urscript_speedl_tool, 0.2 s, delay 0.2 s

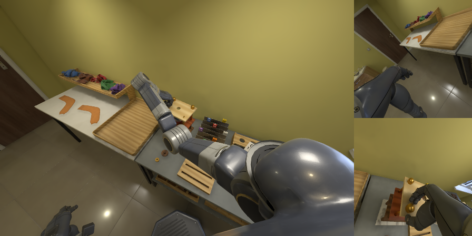R -75 475 561, 0 100 0, 83 0 56, 35, tips 15 21 124, 24 71 125, 6 72 125, -10 41 63, -22 40 57. L -380 606 27, -9 99 10, 67 13 -73, 96, tips 15 12 123, 21 -106 124, 4 -106 125, -13 -107 122, -28 -104 102. Base. Head -26 46. Camera 860, 0 72 70, 100 0 0

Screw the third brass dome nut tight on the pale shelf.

speedl(in_tool([-0.022, 0.034, -0.111, 0.00, 0.00, 0.00]), a=5) # right
rq_move(165) # right
set_thumb([0.000, 0.000, 0.000]) # right
set_index([0.000, 0.000, 0.000]) # right
set_middle([0.000, 0.000, 0.000]) # right
set_ring([0.000, 0.000, 0.000]) # right
set_little([0.000, 0.000, 0.000]) # right
speedl(in_tool([0.000, 0.000, 0.000, 0.00, 0.00, 0.00]), a=5) # left
rq_move(0) # left
set_thumb([0.000, 0.000, 0.000]) # left
set_index([0.000, 0.000, 0.000]) # left
set_middle([0.000, 0.000, 0.000]) # left
set_ring([0.000, 0.000, 0.000]) # left
set_little([0.000, 0.000, 0.000]) # left
set_base([0.000, 0.000, 0.00])
set_head([0.00, 0.00])
